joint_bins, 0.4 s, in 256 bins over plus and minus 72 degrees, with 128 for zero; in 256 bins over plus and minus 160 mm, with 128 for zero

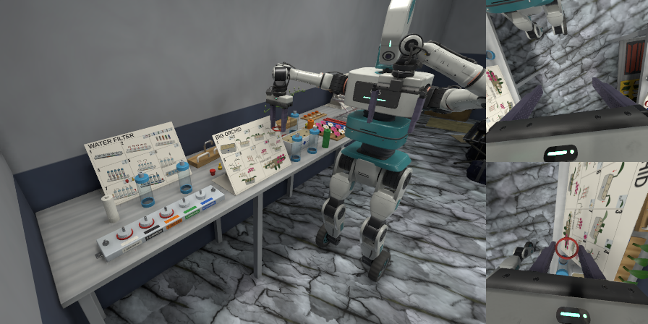R joints 111 62 -99 104 -78 97 43, 436 -320 1048, 0 0 -100, -1 -100 0, 58. L joints 110 37 -73 98 112 -116 69, 406 170 1186, 0 0 -100, 0 100 0, 128. Torso joints 388. Base. Camera 1367 468 1516, -58 -66 -48, -74 67 -2

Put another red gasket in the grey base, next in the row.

128 128 128 128 128 128 128 109 128 128 128 128 128 128 128 255 128 231 128 128
